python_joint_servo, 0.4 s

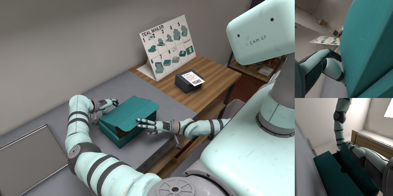R joints 5 28 -44 108 27 13 -31, 393 -9 914, 74 51 -43, 14 51 85, 25, tips 46 87 63, 24 117 85, 4 132 82. L joints 65 22 -54 42 131 -66 -63, 590 23 900, 9 -25 -96, -5 96 -26, 74, tips 8 3 105, 15 -83 106, 3 -84 106. Torso joints 304. Base. Camera 23 332 1575, 52 -51 -68, -70 -71 0
right.servo_j([0.086, 0.490, -0.772, 1.886, 0.466, 0.227, -0.540])
right.gripper.move(0.025)
right.move_thumb(0.046, 0.087, 0.063)
right.move_index(0.024, 0.117, 0.085)
right.move_middle(0.004, 0.132, 0.082)
left.servo_j([1.138, 0.386, -0.945, 0.737, 2.291, -1.145, -1.097])
left.gripper.move(0.074)
left.move_thumb(0.008, 0.003, 0.105)
left.move_index(0.015, -0.083, 0.106)
left.move_middle(0.003, -0.084, 0.106)
torso.move(0.304)
base.move(0.000, 0.000, 0.000)

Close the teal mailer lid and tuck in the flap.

right.servo_j([0.095, 0.470, -0.754, 1.868, 0.495, 0.179, -0.519])
right.gripper.move(0.006)
right.move_thumb(0.047, 0.087, 0.063)
right.move_index(0.020, 0.121, 0.080)
right.move_middle(-0.002, 0.108, 0.102)
left.servo_j([1.130, 0.394, -0.950, 0.762, 2.279, -1.130, -1.093])
left.gripper.move(0.073)
left.move_thumb(0.013, 0.003, 0.105)
left.move_index(0.017, -0.083, 0.106)
left.move_middle(0.004, -0.085, 0.106)
